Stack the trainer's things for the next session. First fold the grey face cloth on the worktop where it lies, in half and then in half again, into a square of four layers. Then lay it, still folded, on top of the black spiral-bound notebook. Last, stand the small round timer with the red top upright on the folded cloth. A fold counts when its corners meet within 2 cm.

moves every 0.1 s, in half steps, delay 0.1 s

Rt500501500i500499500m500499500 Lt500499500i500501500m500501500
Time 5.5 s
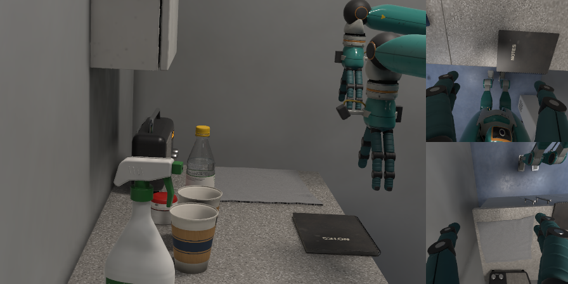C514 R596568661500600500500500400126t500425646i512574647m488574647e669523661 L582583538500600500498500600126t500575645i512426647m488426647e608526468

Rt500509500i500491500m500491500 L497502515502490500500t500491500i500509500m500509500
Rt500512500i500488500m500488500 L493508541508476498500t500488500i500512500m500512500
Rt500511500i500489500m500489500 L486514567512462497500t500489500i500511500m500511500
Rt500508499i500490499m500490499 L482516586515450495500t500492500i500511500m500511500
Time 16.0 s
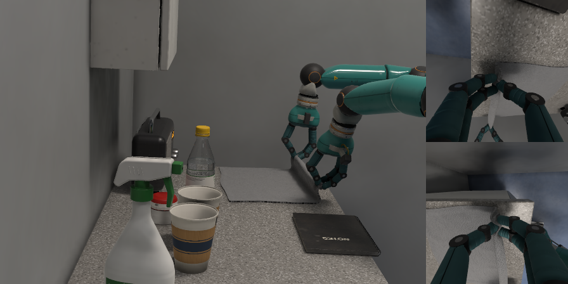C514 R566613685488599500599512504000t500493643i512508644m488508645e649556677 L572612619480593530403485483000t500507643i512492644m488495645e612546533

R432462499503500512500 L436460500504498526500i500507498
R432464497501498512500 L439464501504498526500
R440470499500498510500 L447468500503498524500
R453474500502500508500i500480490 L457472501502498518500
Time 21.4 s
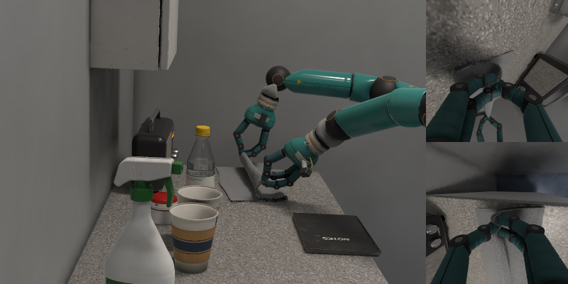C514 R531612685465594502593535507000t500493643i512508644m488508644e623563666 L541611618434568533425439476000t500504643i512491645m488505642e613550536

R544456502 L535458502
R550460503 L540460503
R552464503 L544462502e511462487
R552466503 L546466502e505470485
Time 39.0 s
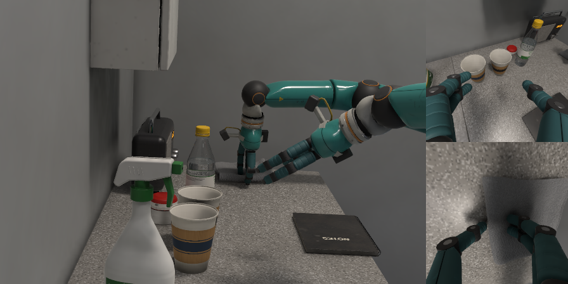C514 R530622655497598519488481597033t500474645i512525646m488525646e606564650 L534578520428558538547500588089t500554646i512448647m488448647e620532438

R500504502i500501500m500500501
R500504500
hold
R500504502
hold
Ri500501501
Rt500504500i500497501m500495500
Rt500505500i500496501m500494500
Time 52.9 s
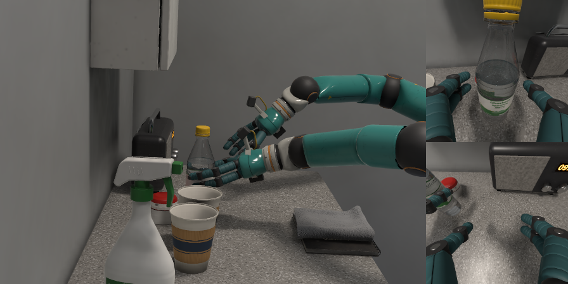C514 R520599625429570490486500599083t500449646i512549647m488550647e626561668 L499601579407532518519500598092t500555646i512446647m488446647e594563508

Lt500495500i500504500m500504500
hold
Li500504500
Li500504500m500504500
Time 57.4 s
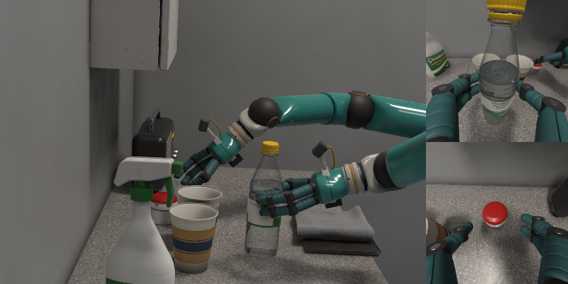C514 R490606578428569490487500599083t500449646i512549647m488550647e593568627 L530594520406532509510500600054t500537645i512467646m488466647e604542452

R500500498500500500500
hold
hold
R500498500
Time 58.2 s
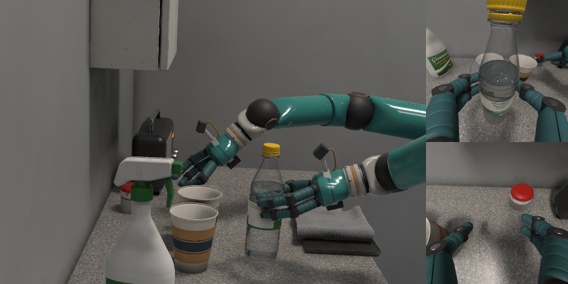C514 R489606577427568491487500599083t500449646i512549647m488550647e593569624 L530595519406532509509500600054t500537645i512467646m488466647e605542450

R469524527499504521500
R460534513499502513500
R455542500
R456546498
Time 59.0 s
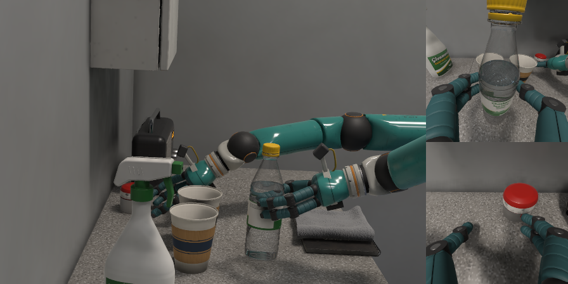C514 R474620581419558491489500599083t500449646i512549647m488550647e590580615 L530595519406532509509500600054t500537645i512467646m488466647e605542450

hold
hold
hold
R513484503
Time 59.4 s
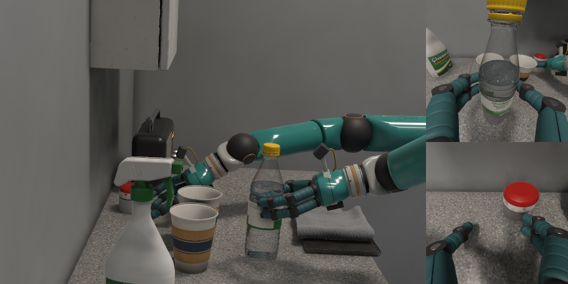C514 R474620581419558491489500599083t500449646i512550647m488550647e590580614 L530595519406532509509500600054t500537645i512467646m488466647e605542450

R522468507500502502500
R516460525499504513500
R505464540497506523500
R496472546497508525500
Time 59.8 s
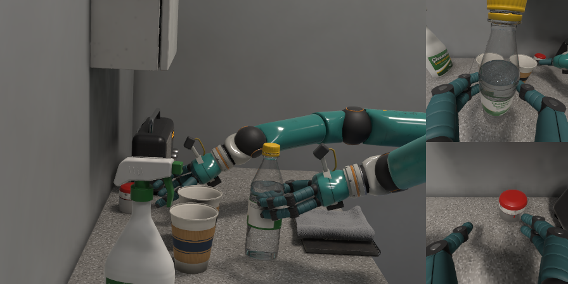C514 R477614584415553493492500600083t500449646i512550647m488550647e592577622 L530595519406532509509500600054t500537645i512467646m488466647e605542450

R492478539497506523500
R495488522499504515500
R497496507
hold
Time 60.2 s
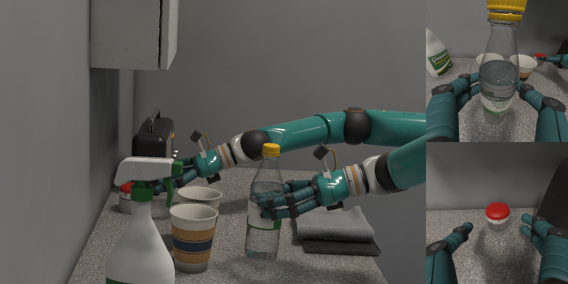C514 R476610591409541496495500600083t500449646i512550647m488550647e594579629 L530595519406532509509500600054t500537645i512467646m488466647e605543450

hold
R500498500 L500496500
R500496500 L500494500
Re499502506 Le503502497
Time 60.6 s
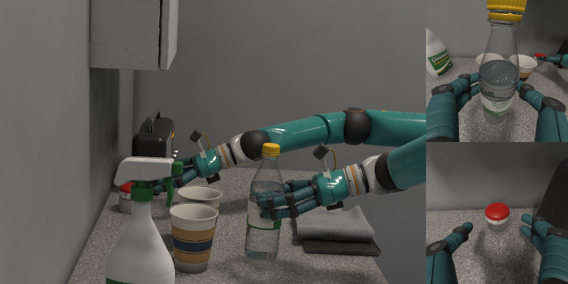C514 R475610591409541496495500600083t500449646i512550647m488550647e594579629 L530594519406532509509500600054t500537645i512467646m488466647e605542450

R502498500e498508511 Le505510495
Re496514511 L502498500e505518493
R500490500e498514511 Le506516490
Re498518509 Le506520492
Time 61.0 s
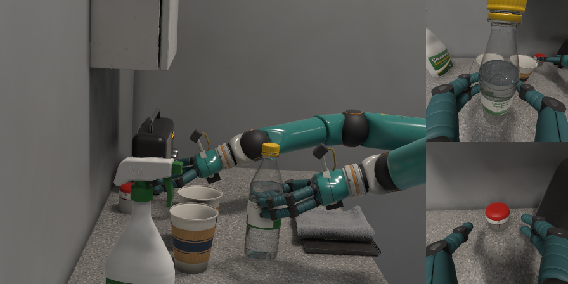C514 R476610591409541496495500600083t500449646i512550647m488550647e593581631 L530594519406532509509500600054t500537645i512467646m488466647e606545449

Re496520509 Le506522492
R500500500e497520507 L500498500e506524492
Re497518507 Le507520494
R500500500e497516505 L502498500e505518495
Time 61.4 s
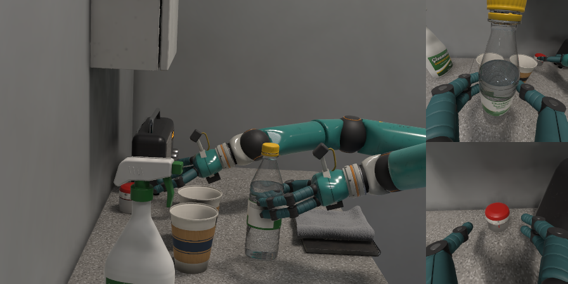C514 R476610591409541496496500600083t500449646i512550647m488550647e593585632 L530595519406532509509500600054t500537645i512467646m488466647e607549447

Re498512502 Le503514495
R500500500 L500500502
L500500500
hold
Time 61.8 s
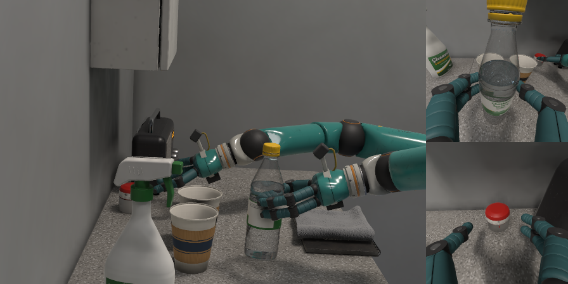C514 R476610591409541496495500600083t500449646i512550647m488550647e592588633 L530594519406532509509499600054t500537645i512467646m488466647e608552446

R500502500
hold
hold
R480512500500498500500
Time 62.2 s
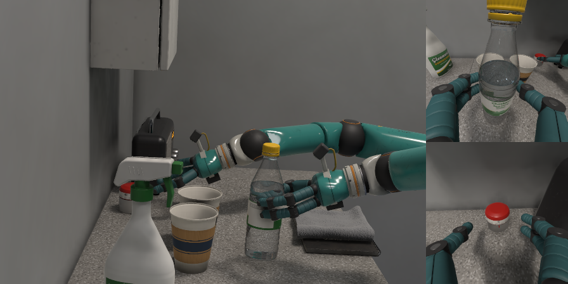C514 R475610591409541496496500600083t500449646i512550647m488550647e592588633 L530594519406532509509499600054t500537645i512467646m488466647e608552446

R459524499
R450534497
R452536496
R461536499498500502500
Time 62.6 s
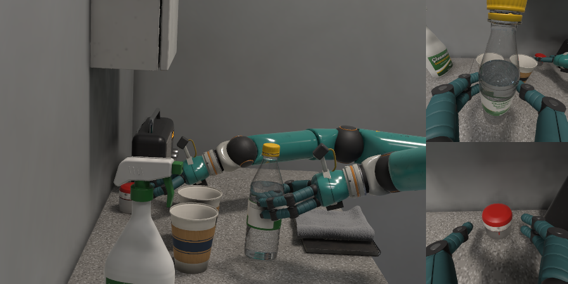C514 R467615591409541495495500600083t500449646i512550647m488550647e589590625 L530595519406532509509500600054t500537645i512467646m488466647e608552446

R469530499
R484518500500500500500
hold
hold
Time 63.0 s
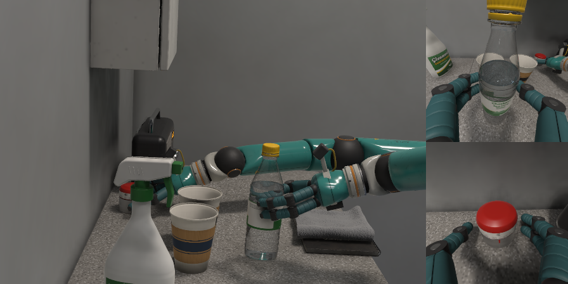C514 R462620590409541495494500600083t500449646i512550647m488550647e587594615 L530595519406532509509499600054t500537645i512467646m488466647e608552446

hold
hold
Rt500507500i500496500m500495500
hold
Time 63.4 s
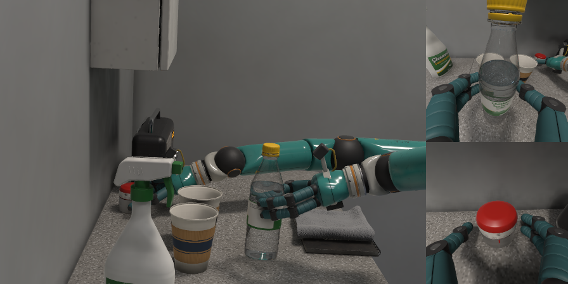C514 R462620590409541495494500600083t500449646i512549647m488549647e587594614 L530595519406532509509499600054t500537645i512467646m488466647e608552446

Ri500496500m500495500
R500500500t500502500i500496500m500495500
Ri500496500m500495500
Rt500496500i500495500m500495500
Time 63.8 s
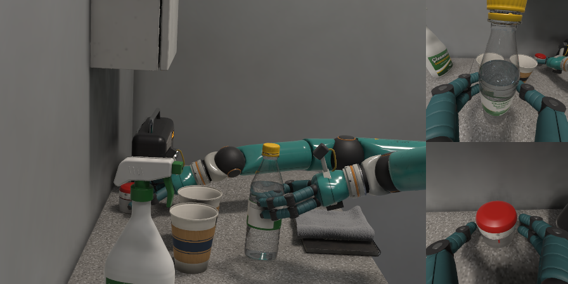C514 R462620591409541495494500600071t500455646i512545647m488543647e587594614 L530595519406532509509499600054t500537645i512467646m488466647e608552446

Ri500495500m500495500
Ri500495500m500495500
Ri500495500m500495500
Ri500495500m500495500
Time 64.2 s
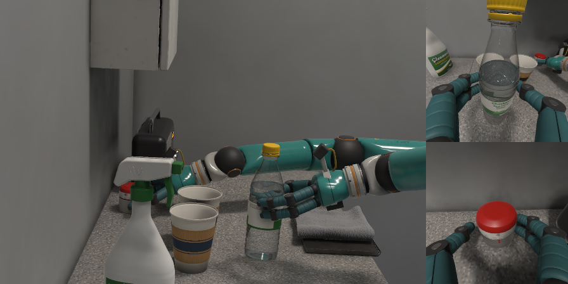C514 R462620590409541495494500600070t500452646i512539647m488538647e587594614 L530595519406532509509499600054t500537645i512467646m488466647e608552446

Ri500495500m500501500
Ri500495500m500502500
Ri500495500m500502500
Rt500509499i500494498m500493499
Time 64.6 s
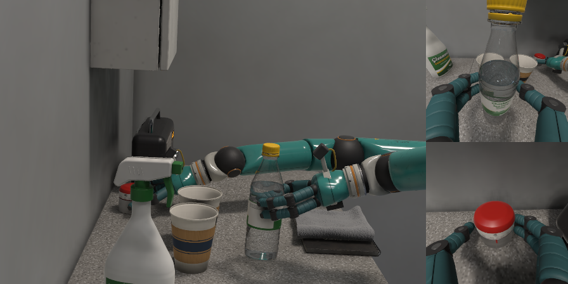C514 R462620590409541495494500600067t500452646i512535647m488538647e587594614 L530595519406532509509499600054t500537645i512467646m488466647e608552446

Rt500522497i500486496m500483497
Rt500534493i500478494m500474494
Rt500533492i500475493m500477494
Rt500536490i500471491m500473492
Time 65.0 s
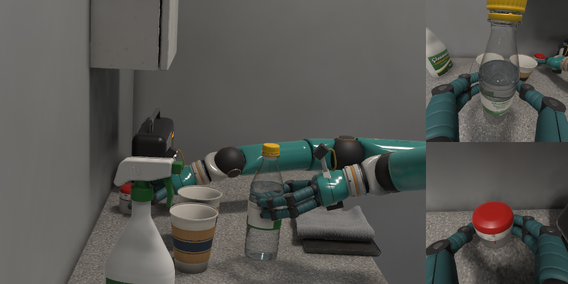C514 R462620590409541495494500600055t500459645i512531646m488531646e587594614 L530595519406532509509499600054t500537645i512467646m488466647e608552446

hold
hold
R515480501
R531462503
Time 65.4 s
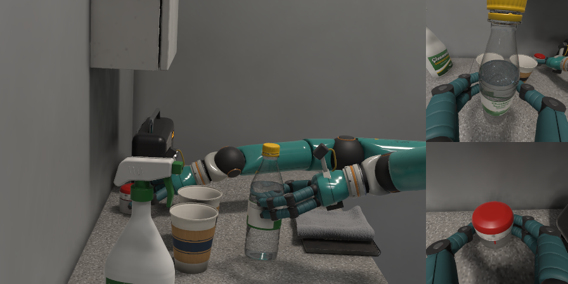C514 R462620590409541495494500600054t500459645i512530646m488531646e587594614 L530595519406532509509499600054t500537645i512467646m488466647e608552446

R555450506500494500500
R575452504500490500500
R590450506500488500500
R598450507500486500500
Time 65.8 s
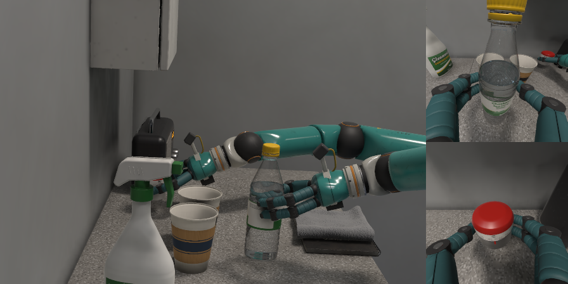C514 R475611591409541491490500600054t500459645i512530646m488531646e591589631 L530595519406532509509499600054t500537645i512467646m488466647e608552446

R605456503500482498500
R608466496501478496500
R608476486504470491500e560462566
R608488478507460486500
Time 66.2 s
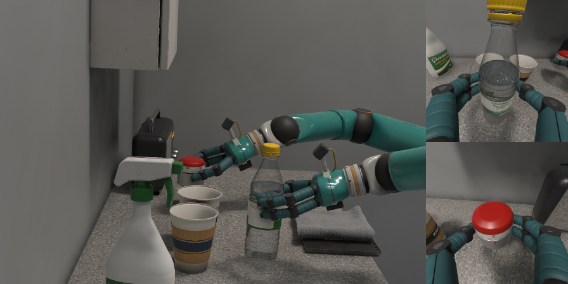C514 R497602591412542479477500597054t500459645i512530646m488531646e603583651 L530595519406532509509499600054t500537645i512467646m488466647e608552446

R608494472507454486500
R608496470504452489500
R608498468500452492500
R606500468499450494500
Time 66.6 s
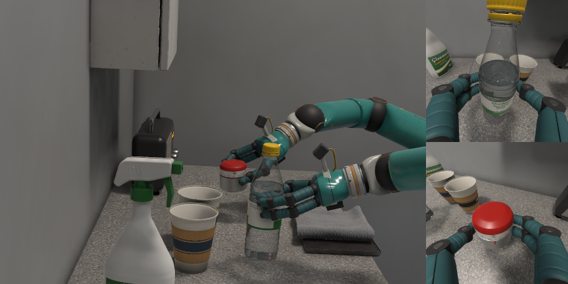C514 R521602585427551455447499585054t500459645i512530646m488531646e615577662 L530595519406532509509499600054t500537645i512467646m488466647e608553446

R606500468496450499500
R606498470493452504500
R606500470489452507500e550502530
R604502470486454509500
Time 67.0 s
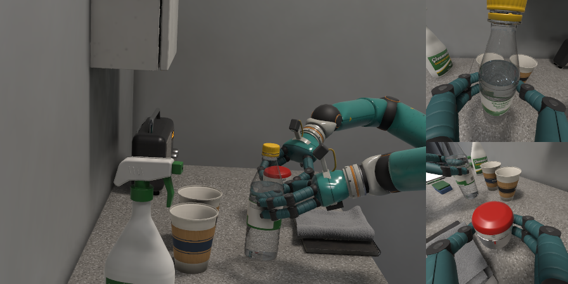C514 R544603578447549431421501561054t500459645i512530646m488531646e626577670 L530595519406532509509499600054t500537645i512467646m488466647e608553446

R596508472488464509500
R589516476491476506500
R572522482495488503500
R553522488
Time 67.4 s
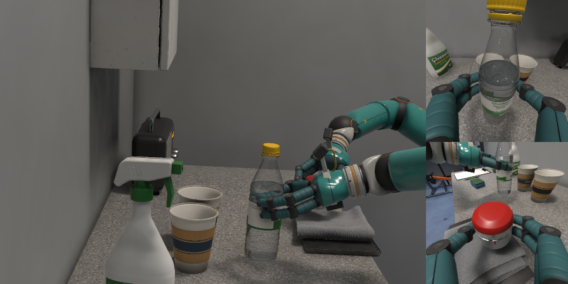C514 R564605572462542417409500542054t500459645i512530646m488531646e636578675 L530595519406532509509499600054t500537645i512467646m488466647e608553446

R529514493498498500500
R512506497
hold
hold
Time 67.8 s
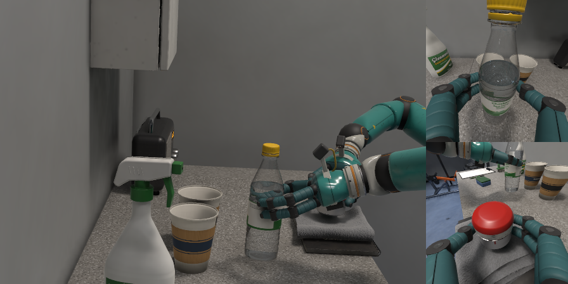C514 R570608570463541416409500541054t500459645i512530646m488531646e640577676 L530595519406532509509499600054t500537645i512467646m488466647e608553446

R500500500
R500504500
R500508500
R500510500
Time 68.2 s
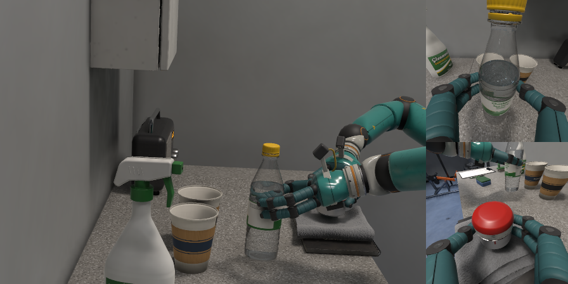C514 R570609570463541416409500540054t500459645i512530646m488531646e639578676 L530595519406532509509499600054t500537645i512467646m488466647e608553446

R500510500
R502510500
R502510498
R502508498
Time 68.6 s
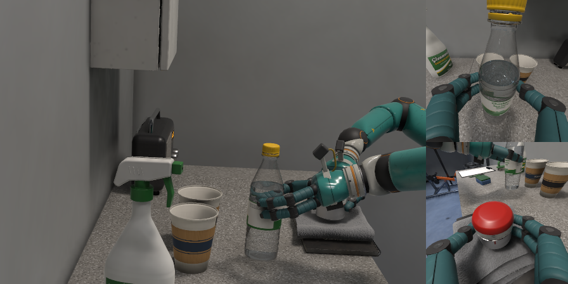C514 R570611570463541416409500540054t500459645i512530646m488531646e639578676 L530595519406532509509499600054t500537645i512467646m488466647e608553446

R500508500
R500510500
R500510500
R502510498
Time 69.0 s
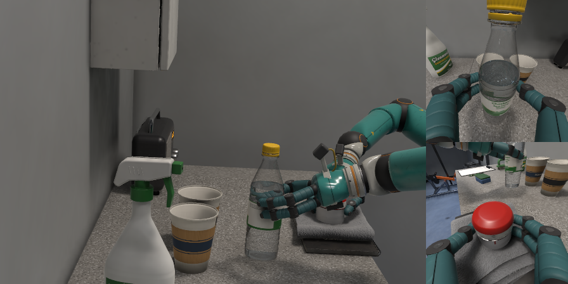C514 R570613570463540416409500540054t500459645i512530646m488531646e638579676 L530595519406532509509499600054t500537645i512467646m488466647e608553446

R502510498
R502512500
R500496500
R500494500
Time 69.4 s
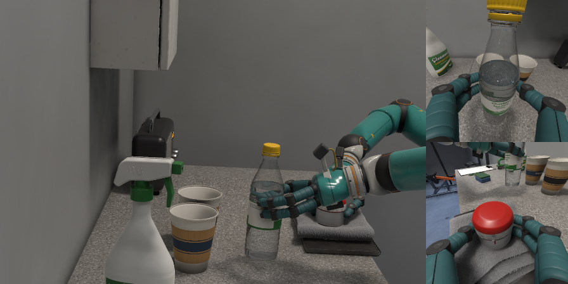C514 R570614570463540416409500541054t500459645i512530646m488531646e638580676 L530595519406532509509499600054t500537645i512467646m488466647e608553446

hold
hold
hold
hold
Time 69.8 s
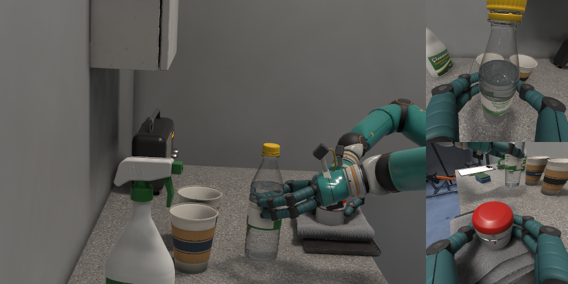C514 R570614570463541416409500540054t500459645i512530646m488531646e638579676 L530595519406532509509499600054t500537645i512467646m488466647e608553446

Rt500519497i500485497m500486497
Rt500501500i500499500m500499500
Rt500499500i500501500m500501500
Rt500497500i500502500m500502500
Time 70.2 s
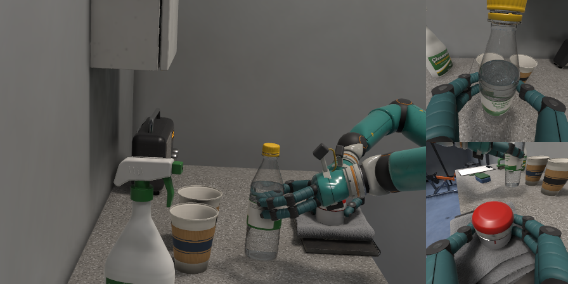C514 R570614570463541416409500540057t500457645i512532646m488532646e638579676 L530595519406532509509499600054t500537645i512467646m488466647e608553446

Rt500497500i500503500m500503500
Rt500493500i500512500m500512500
Rt500493500i500513500m500513500
Rt500497500i500510500
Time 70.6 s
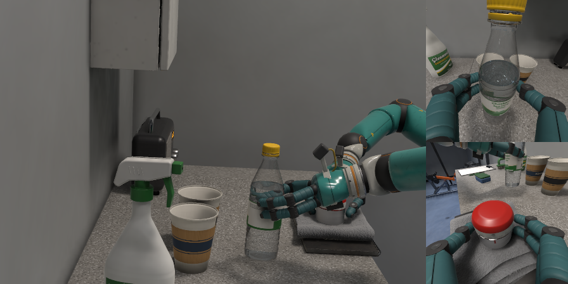C514 R570614570463541416409500540069t500452645i512539646m488539646e638579676 L530595519406532509509499600054t500537645i512467646m488466647e608553446

Rt500502500m500505500
hold
R503490505t500497500i500506500m500505500
R507472513
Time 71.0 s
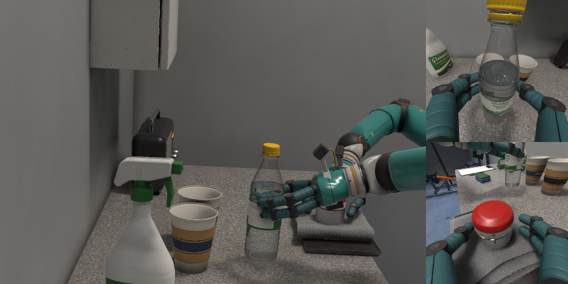C514 R570614570463541416409500540077t500452645i512545646m488546646e638579676 L530595519406532509509499600054t500537645i512467646m488466647e608553446

R512456528 L502498510
R521450547 L502498526500502500500
R527454564 L500498547
R533464575 L502498563500502500500
